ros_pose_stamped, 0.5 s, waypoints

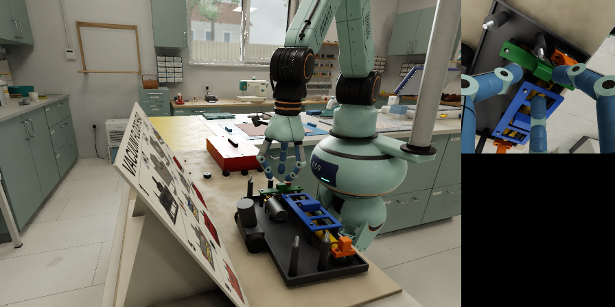R 396 215 111, 0 -3 -100, -100 8 0, 34, tips 0 -27 147, 21 12 146, -21 12 146. Base. Camera 690 705 353, -30 -90 -33, -95 31 2
pose: {position: {x: 0.3958, y: 0.2151, z: 0.1113}, orientation: {x: 0.677, y: -0.735, z: 0.009, w: 0.009}}
gripper: {position: 0.0339}
thumb: {thumb_x: 0.0000, thumb_y: -0.0265, thumb_z: 0.1469}
index: {index_x: 0.0209, index_y: 0.0123, index_z: 0.1461}
middle: {middle_x: -0.0207, middle_y: 0.0122, middle_z: 0.1461}
base: {forward: 0.0000, left: 0.0000, turn_left: 0.000}

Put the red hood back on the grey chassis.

pose: {position: {x: 0.3925, y: 0.1009, z: 0.1463}, orientation: {x: 0.513, y: -0.858, z: 0.007, w: 0.008}}
gripper: {position: 0.0325}
thumb: {thumb_x: 0.0000, thumb_y: -0.0242, thumb_z: 0.1463}
index: {index_x: 0.0208, index_y: 0.0124, index_z: 0.1461}
middle: {middle_x: -0.0212, middle_y: 0.0122, middle_z: 0.1459}
base: {forward: -0.0001, left: 0.0001, turn_left: 0.000}
